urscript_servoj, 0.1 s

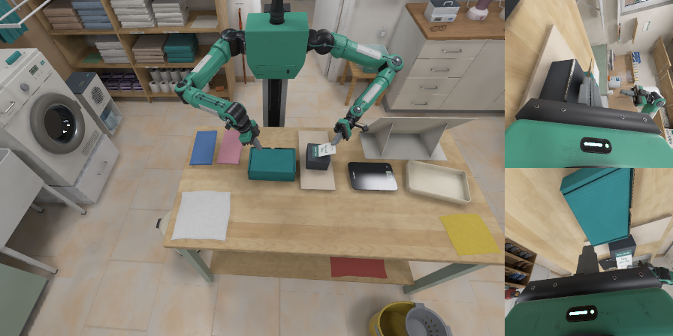R joints 80 29 -71 84 92 -79 153, 685 -65 1104, 9 44 -89, -98 20 0, 0. L joints 16 74 -40 119 -14 -5 149, 578 302 1015, 80 -55 -23, -3 -41 91, 0. Torso joints 707. Base. Camera 1433 0 1988, -58 -8 -81, -7 100 -5
servoj([1.4023, 0.5145, -1.2428, 1.4658, 1.5982, -1.3724, 2.6773]) # right
rq_move(255) # right
servoj([0.2742, 1.2882, -0.6998, 2.0724, -0.2481, -0.0810, 2.5967]) # left
rq_move(254) # left
set_torso([0.707])
set_base([0.000, 0.000, 0.0000])

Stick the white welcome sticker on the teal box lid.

servoj([0.3524, 1.3118, -0.7783, 2.0858, -0.2203, -0.0984, 2.5868]) # left
rq_move(255) # left
